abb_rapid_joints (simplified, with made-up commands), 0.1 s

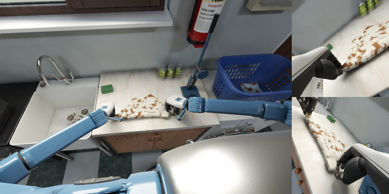R joints 41 40 -83 116 16 -59 56, 553 -37 949, 0 1 -100, 86 50 0, 20, tips 21 45 176, 30 86 178, 6 87 178, -18 87 173, -39 90 155. L joints 7 67 -46 119 15 -50 64, 547 379 946, 0 0 -100, -100 0 0, 0, tips 18 -70 174, 25 -81 180, 4 -70 178, -18 -70 172, -40 -73 155. Torso joints 652. Camera 122 185 1791, 56 -5 -82, -9 -100 0
T_ROB_R: MoveAbsJ [41.4,40.2,-83.3,116.1,15.5,-59.3,56.1], v10, fine, tool0;
T_ROB_R: g_MoveTo 19.9;
T_ROB_R: Set_thumb [21.2,45.3,176.5];
T_ROB_R: Set_index [29.7,86.5,178.3];
T_ROB_R: Set_middle [5.9,86.6,177.8];
T_ROB_R: Set_ring [-17.6,86.6,173.0];
T_ROB_R: Set_little [-39.2,89.5,155.0];
T_ROB_L: MoveAbsJ [7.5,67.0,-46.0,118.9,15.2,-50.1,63.9], v10, fine, tool0;
T_ROB_L: g_MoveTo 0.0;
T_ROB_L: Set_thumb [17.7,-69.8,174.2];
T_ROB_L: Set_index [25.5,-81.0,180.3];
T_ROB_L: Set_middle [3.6,-69.9,178.4];
T_ROB_L: Set_ring [-17.5,-70.2,172.2];
T_ROB_L: Set_little [-39.5,-73.2,155.2];
Set_torso [651.7];

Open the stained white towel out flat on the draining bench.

T_ROB_R: g_MoveTo 19.7;
T_ROB_R: Set_thumb [21.5,45.5,176.3];
T_ROB_R: Set_index [29.6,86.6,178.2];
T_ROB_R: Set_middle [5.9,87.6,177.8];
T_ROB_R: Set_ring [-17.6,88.6,173.0];
T_ROB_R: Set_little [-39.2,89.7,155.0];
T_ROB_L: MoveAbsJ [7.5,66.9,-46.0,118.9,15.2,-50.2,63.8], v10, fine, tool0;
T_ROB_L: g_MoveTo 0.2;
T_ROB_L: Set_thumb [25.5,-100.8,158.4];
T_ROB_L: Set_index [27.3,-51.2,168.5];
T_ROB_L: Set_middle [6.3,-59.0,172.7];
T_ROB_L: Set_ring [-17.5,-70.5,172.2];
